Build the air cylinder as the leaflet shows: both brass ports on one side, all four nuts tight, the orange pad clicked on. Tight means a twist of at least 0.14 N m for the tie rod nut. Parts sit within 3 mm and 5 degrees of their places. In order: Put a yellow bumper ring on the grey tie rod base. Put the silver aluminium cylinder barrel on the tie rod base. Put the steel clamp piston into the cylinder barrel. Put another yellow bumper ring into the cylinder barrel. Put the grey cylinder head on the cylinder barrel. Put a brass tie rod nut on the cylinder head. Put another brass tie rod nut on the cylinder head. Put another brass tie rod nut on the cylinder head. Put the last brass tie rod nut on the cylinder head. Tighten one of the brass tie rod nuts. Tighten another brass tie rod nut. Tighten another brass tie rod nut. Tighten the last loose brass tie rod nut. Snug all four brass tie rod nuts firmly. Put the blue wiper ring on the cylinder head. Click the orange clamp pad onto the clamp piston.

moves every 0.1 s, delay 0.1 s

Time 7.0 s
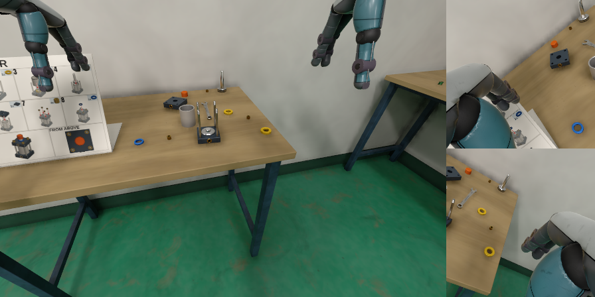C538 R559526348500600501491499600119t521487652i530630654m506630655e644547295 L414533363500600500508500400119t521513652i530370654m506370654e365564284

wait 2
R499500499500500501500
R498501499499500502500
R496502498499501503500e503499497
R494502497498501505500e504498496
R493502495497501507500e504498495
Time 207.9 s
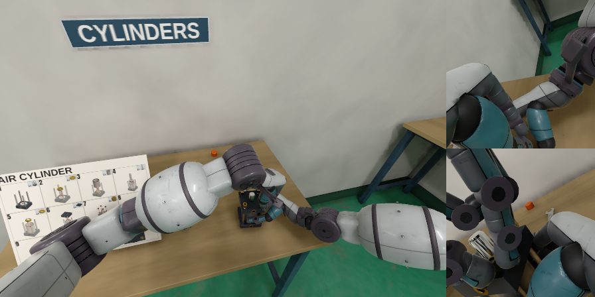C538 R527652353410542493492499600049t525520653i530589655m507590653e659577274 L538631346499600500428499430000t524455653i525431654m508446593e414616303

L485501517t495500500i500498500
L484502509t493498499
L485503496t495496499
L497501488t499498499
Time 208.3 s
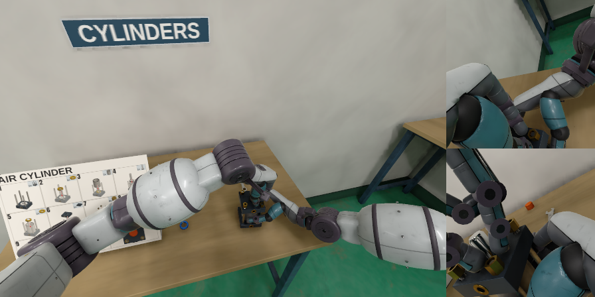C538 R527652353410542493492499600049t525520653i530588654m507590653e659577274 L532631349499600500428499430000t521456653i525429655m508446593e410614302

L509500487t501500500
L516501485
L516503483i501507499
L516504493i502510498
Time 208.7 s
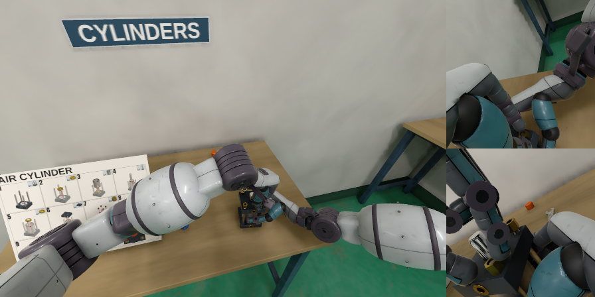C538 R527652353410542493492499600049t525520653i530588654m507590653e659577274 L535630344500600500428500430001t521455653i523422656m508446593e410616301

L513502508i501506499
L503500515i500501500
L491501515i499498500
L485501516
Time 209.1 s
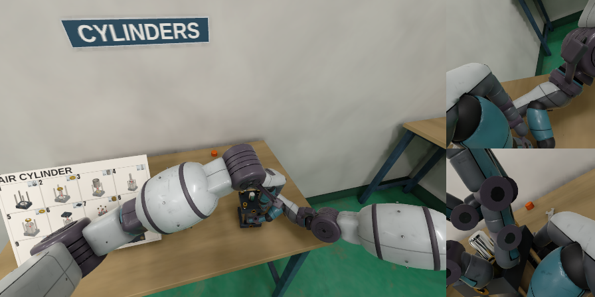C538 R527652353410542493492499600049t525520653i530589655m507590653e659577274 L538630346499600500428499430000t523456653i525430655m508446593e415616303

L486502518
L488503512t494498499
L491503502t496496499
L495501497t499498500
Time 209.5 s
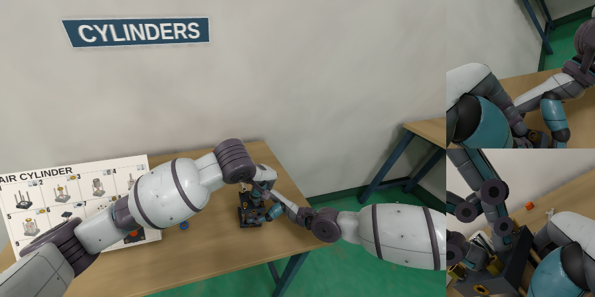C538 R527652353410542493492499600049t525520653i530588654m507590653e659577274 L533631350500600500428499430000t521456653i524429655m508446593e411615302

hold
Lt501500500
hold
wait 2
L497501496
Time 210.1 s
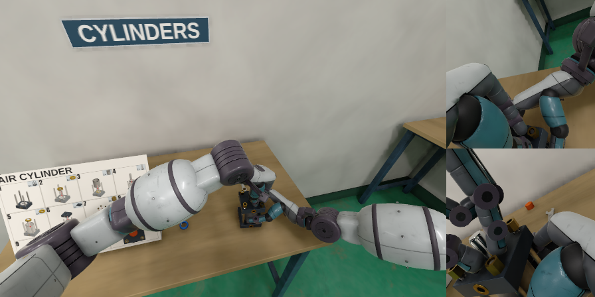C538 R527652354410542493492499600049t525520653i530589655m507590653e659577274 L532631349500600500428500430000t521455653i524429655m508446593e409615301

L495502492500499500500
L502502490e499502499
L511502489e507502503
L516503485i501506499
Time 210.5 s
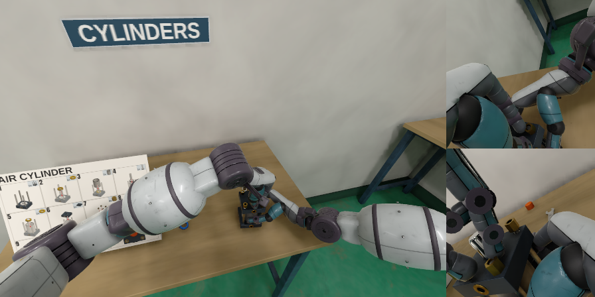C538 R528652353410542493492499600049t525520653i530588654m507590653e659577274 L532630347500600501429500429000t521455653i523423656m508446593e409615300

L518503481i501508499
L517503492i502513498
L513501509
L502501516i500500499
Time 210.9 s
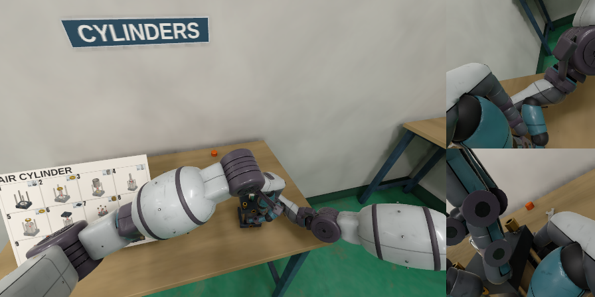C538 R527652354410542493492498600049t525520653i530589655m507591653e659577274 L538631343500600501429500430000t521455653i524431655m508446593e413617302

L491502515i499497500
L485501515
L485501517i500498501
L485502508t494498499
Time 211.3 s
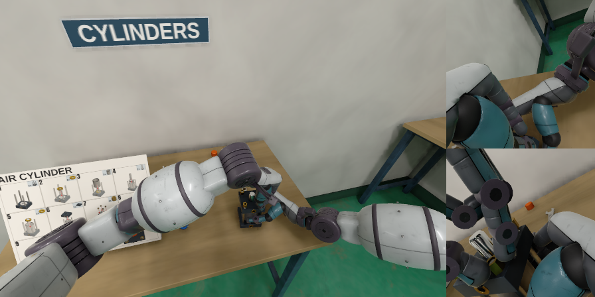C538 R527652354410542493492499600049t525520653i530589655m507591653e659577274 L535630348500600500429500430001t526459654i524428655m508446593e413616303

L486502496t495495499
L497501488t499498500
L509501487t501500500i500503499
L515502484i501507498
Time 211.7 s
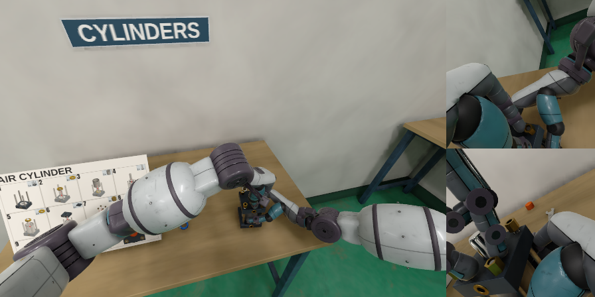C538 R527652353410542493492499600049t525520653i530588654m507590653e659577274 L532630346500600501429500429001t520455653i523421657m508446593e409616300

L515502483i502511497
L515501494i502514497
L513500509
L504500516i500499500e503494506
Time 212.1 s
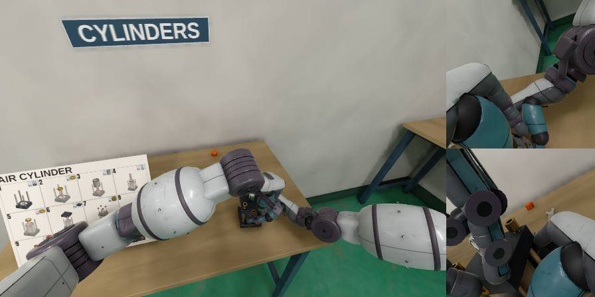C538 R527652354410542493492498600049t525520653i530589655m507591653e659577274 L538631343500600500429500430000t521455653i525431654m508446593e413618301

L491501515e491494501
L485501515i499497501e487495498
L485502516e488497498
L485502507t495497499
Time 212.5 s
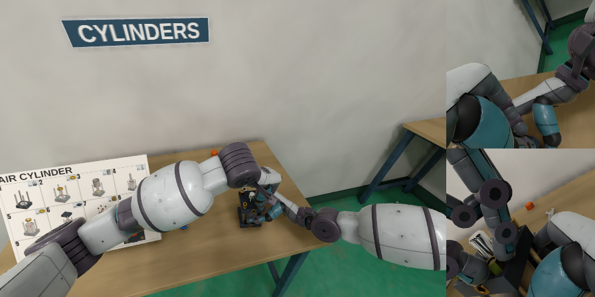C538 R527652354410542493492499600049t525520653i530589655m507591653e659577274 L536630347499600500429500430000t525458654i524429655m508446593e413615303

L486503495t496495499
L497501488t499498500
L510501487t501500500
L516502484i501507498
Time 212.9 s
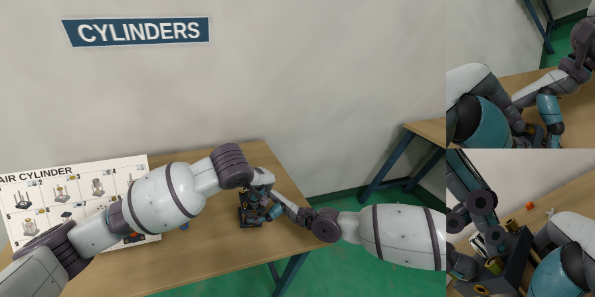C538 R527652353410542493492499600049t525520653i530588654m507590653e659577274 L532630347500600501429500429001t520455653i523421657m508446593e409615300

L516502483i502511497
L515501494i502513496
L513500509i501505498
L503500516i500499500
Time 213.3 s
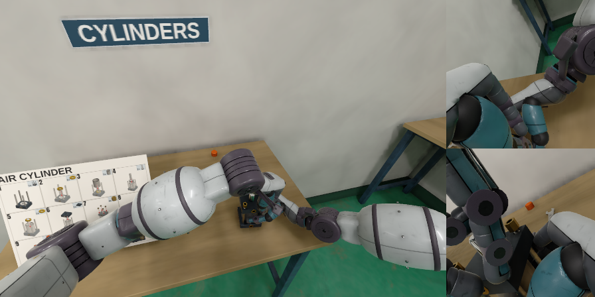C538 R527652354410542493492498600049t525520653i530589655m507591653e659577274 L538631343500600500429500430000t521455653i525431654m508446593e413617302

L491501515i499497501
L485501515
L485502516i500499501
L485502507t495498500i500499501
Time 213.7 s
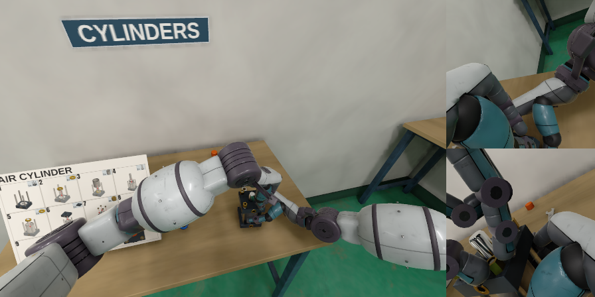C538 R527652354410542493492498600049t525520653i530589655m507591653e659577274 L535630348500600500429500430001t526459654i524429654m508446593e413616303

L486503496t497494499i500501500
L497501488t499499500i499500500
L509501487i500502500
L516502484t500501500i501506499e510503502
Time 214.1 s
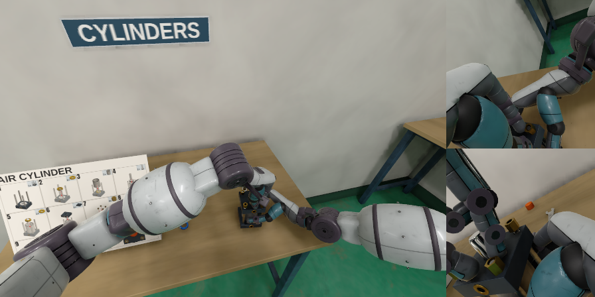C538 R527652353410542493492499600049t525520653i530588654m507590653e660577274 L532630347500600501429500429001t521455653i523422657m508446593e409616300

L516502483i502511498e510503502
L515501494i502514497e512501505
L513501508i501507498e513499507
L503501515i500499500e504497505
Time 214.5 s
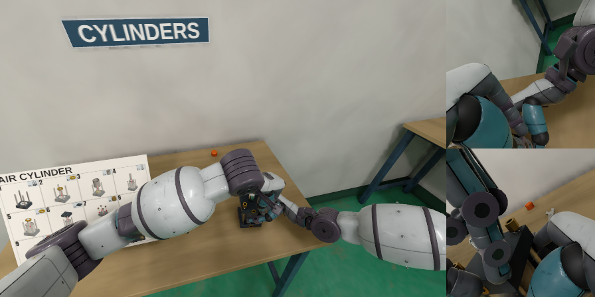C538 R527652354410542493492498600049t525520653i530589655m507591653e659577274 L538631343500600500429500430000t521455653i525431655m508446593e413617302

L492500515e493496500
L486501516e488496498
L486500517i500498500
L488502511t496496499
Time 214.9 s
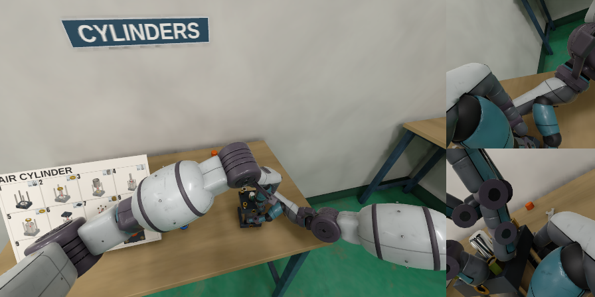C538 R527652354410542493492499600049t525520653i530589655m507591653e659577275 L535630348500600500429500430002t525460654i524429655m508446593e413615303

L491502502t496494498
L495502497t499498499
hold
Lt501501500
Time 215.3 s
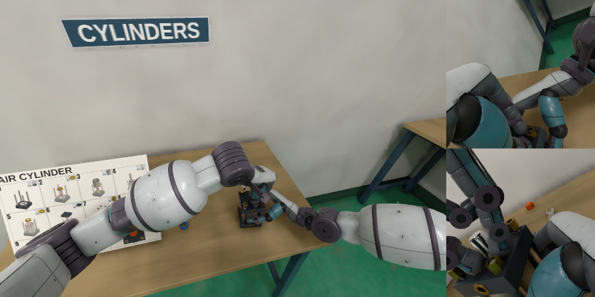C538 R527652353410542493492499600049t525520653i530589655m507591653e659577274 L532631349500600500429500430000t520454653i524427655m508446593e409615301

Li500502500
hold
hold
Li500502499
hold
L500501500i500503499
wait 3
L500494501
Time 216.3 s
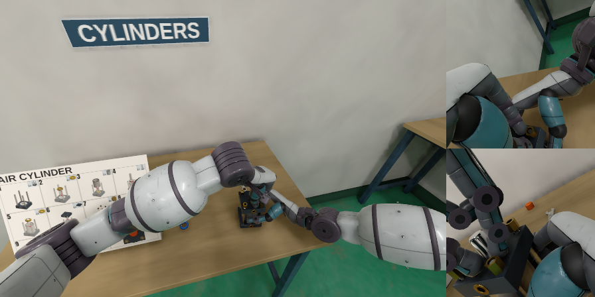C538 R527652353410542493492499600049t525520653i530589655m507590653e659577274 L532631348500600500429500430000t521455653i524427655m508446593e409615301

L500486501i500504499
L500478501
L500476501500502500500i500499500
L499483502500507500500
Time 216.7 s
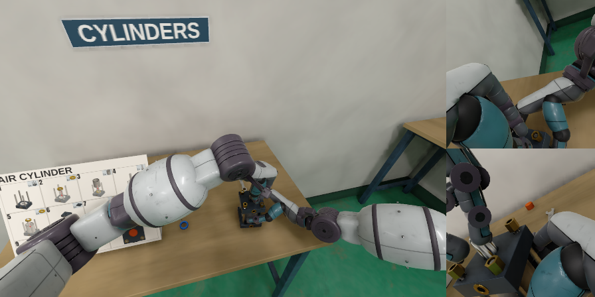C538 R527652353410542493492499600049t525520653i530589655m507591653e659577274 L532624348500600500429500430000t521455653i525431654m508446593e410613303

L498493502499511500500
L496499502499515500500
L496500502500518500500
L496501502500519500500
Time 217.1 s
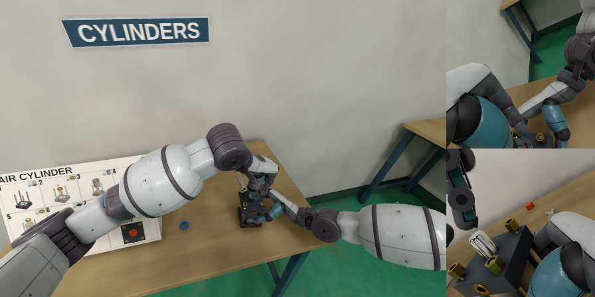C538 R527652353410542493492499600049t525520653i530589655m507590653e659577274 L531621348500600500418500443000t521455653i524429655m508446593e408609305

L496502502499519500500
L496501501499519499500
L497501501499519499500
L497501502499519500500
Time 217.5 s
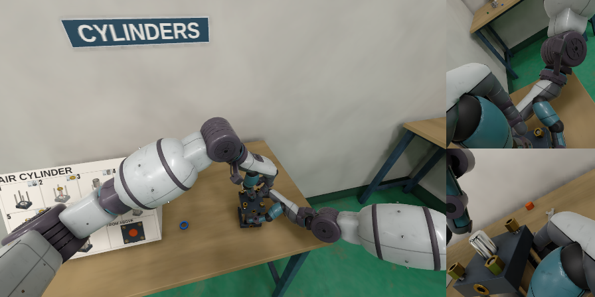C538 R527652353410542493492499600049t525520653i530589655m507590653e659577274 L530621348500600501405500468000t521455653i524429655m508446593e405606306

L496501502499519500500
L496501501499519500500
L496501501499519500500
L497501502499520500500
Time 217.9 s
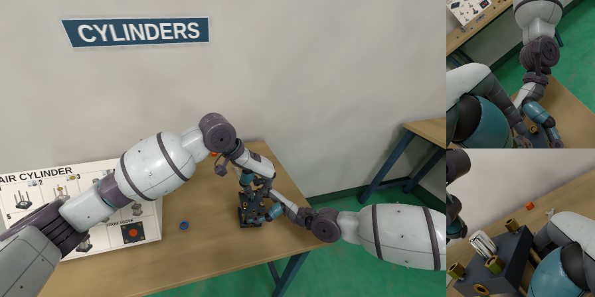C538 R527652353410542493492499600049t525520653i530589655m507591653e659577274 L528621348500600500400500494000t521455653i524429655m508446593e405604307

L497501502499519500500
L497501502500519500500
L496501502500519501500e506491508
L496501502499519501500
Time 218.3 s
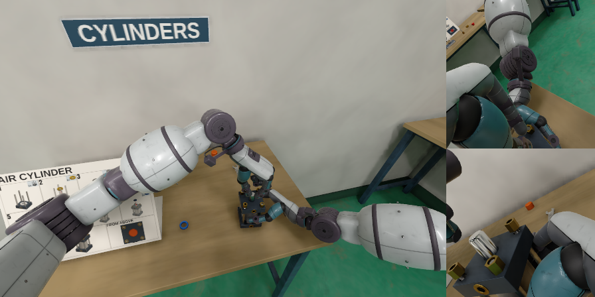C538 R527652353410542493492499600049t525520653i530589655m507591653e659577274 L527621348501600501402501519000t521455653i524429655m508446593e407602309

L496501502499519500500
L497501501499519500500
L496501501500519501500
L496501502500517501500
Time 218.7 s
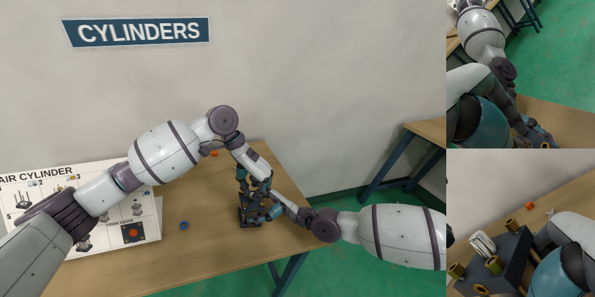C538 R527652354410542493492499600049t525520653i530589655m507591653e659577274 L525621348501600500412501548000t521455653i524429655m508446593e411599313

L497502502499515501500
L498506502499512501500
L499511501500508500500
L500513501500504500500
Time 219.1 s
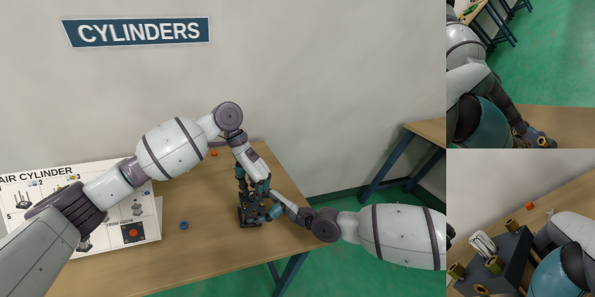C538 R527652354410542493492499600049t525520653i530589655m507590653e659577274 L524622348500600500423500564000t521455653i524429655m508446593e415597315

L500512501
L500507502
hold
hold
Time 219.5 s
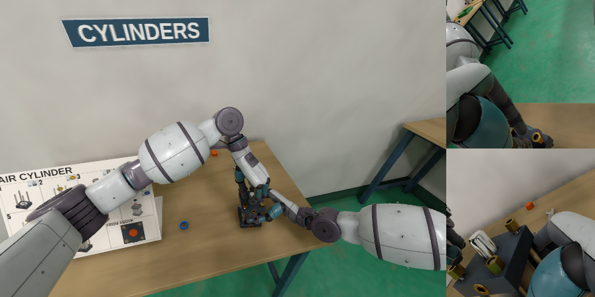C538 R527652353410542493492499600049t525520653i530589655m507591653e659577274 L524626348500600500425500566000t521455653i524429655m508446593e415599314

L500501501
L500502501
L500507501
L500512502
L500513502
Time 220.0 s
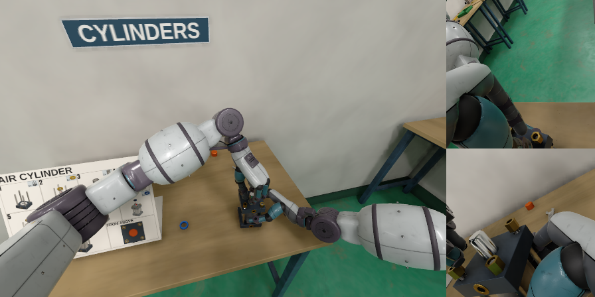C538 R527652354410542493492499600049t525520653i530589655m507591653e659577274 L524627348500600500425500566000t521455653i524429655m508446593e415599314

L499511502
L496507504
L493503505
L491500499
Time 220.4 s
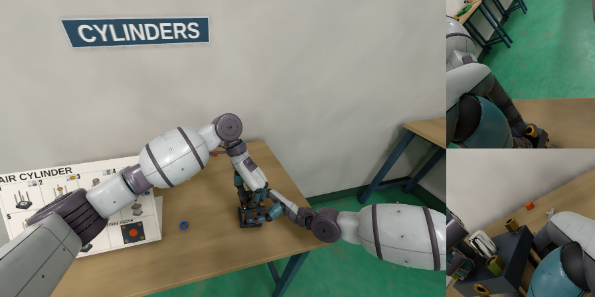C538 R527652354410542493492499600049t525520653i530589655m507591653e659577274 L523631349500600500425500566000t521455653i524428655m508446593e415601313

L490501489i500501500
L486502485e482501492
L484502487i501506499
L494501488t500498500i501506499
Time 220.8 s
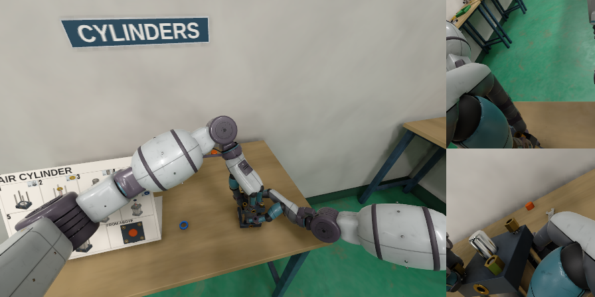C538 R527652354410542493492498600049t525520653i530589655m507591653e659577274 L519631345500600500425500566000t521455653i524425656m508446593e410602311

L509501488t500500501i500502500
L515500499i500499500
L514500512
L514501517
